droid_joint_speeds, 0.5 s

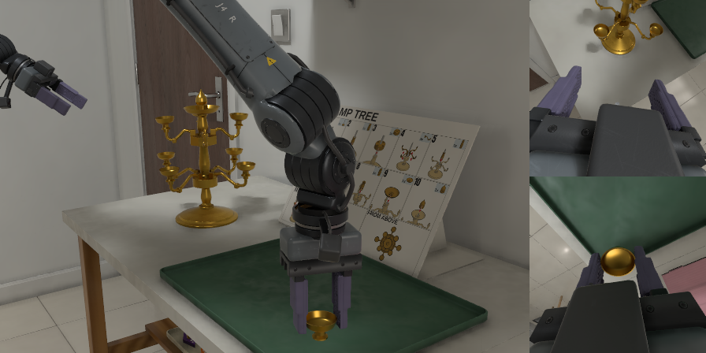R joints -41 2 56 61 -39 -30 -60, -138 -498 74, 0 0 -100, 56 -83 0, 44. L joints 7 67 -62 99 -16 20 24, 309 238 275, 24 -77 -59, -95 -30 0, 94. Torso joints 781. Base. Camera -828 -702 450, 90 36 -25, 37 -93 -2

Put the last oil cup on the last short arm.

[-0.01, -0.27, -0.08, 0.59, 0.03, -0.36, 0.17, 0.64, 0.00, 0.00, 0.00, 0.00, 0.00, 0.00, 0.00, 0.00, 0.000, 0.000, 0.000, 0.000]
